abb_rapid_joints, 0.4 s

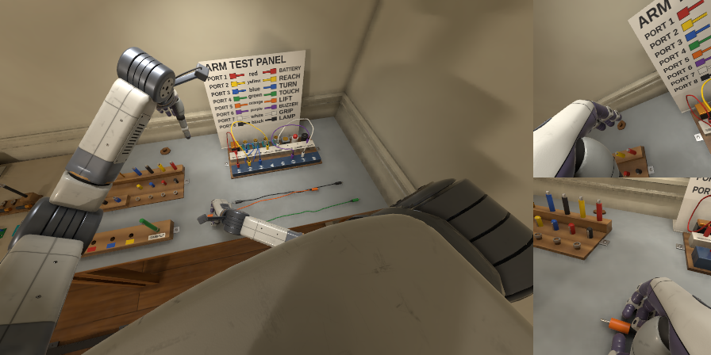R joints 2 6 -41 87 -18 -43 79, 470 38 -3, 14 49 -86, 96 -28 0, 11, tips 18 28 106, 18 66 108, 7 43 74, -10 40 66, -21 39 60. L joints 64 7 -53 88 25 -99 53, 625 -13 356, 0 0 -100, -100 0 0, 96, tips 15 12 123, 21 -106 124, 4 -106 125, -13 -107 122, -28 -104 102. Torso joints 843. Base. Camera 111 -32 741, 48 -25 -84, -46 -89 0
T_ROB_R: MoveAbsJ [2.1,6.0,-41.4,87.3,-18.3,-43.0,79.0], vmax, fine, tool0;
T_ROB_R: g_MoveTo 11.1;
T_ROB_R: Set_thumb [17.8,28.3,106.3];
T_ROB_R: Set_index [17.6,65.6,107.7];
T_ROB_R: Set_middle [6.7,43.1,74.2];
T_ROB_R: Set_ring [-9.8,40.5,66.0];
T_ROB_R: Set_little [-21.1,39.0,59.7];
T_ROB_L: MoveAbsJ [63.7,6.9,-52.6,88.0,25.3,-99.0,52.6], vmax, fine, tool0;
T_ROB_L: g_MoveTo 96.0;
T_ROB_L: Set_thumb [15.1,12.0,123.1];
T_ROB_L: Set_index [21.1,-105.6,124.2];
T_ROB_L: Set_middle [4.0,-106.2,125.3];
T_ROB_L: Set_ring [-12.5,-106.9,121.5];
T_ROB_L: Set_little [-28.1,-104.4,102.2];
Set_torso [843.1];
Set_base [0.0,0.0,0.0];

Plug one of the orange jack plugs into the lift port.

T_ROB_R: MoveAbsJ [2.1,6.0,-41.4,87.1,-18.2,-42.9,79.0], vmax, fine, tool0;
T_ROB_R: g_MoveTo 3.7;
T_ROB_R: Set_thumb [17.8,33.3,106.3];
T_ROB_R: Set_index [18.5,59.7,107.7];
T_ROB_R: Set_middle [6.7,43.2,74.3];
T_ROB_R: Set_little [-20.9,38.9,59.8];
T_ROB_L: MoveAbsJ [63.7,6.9,-52.6,87.9,25.3,-99.0,52.6], vmax, fine, tool0;
Set_base [0.0,0.1,0.0];
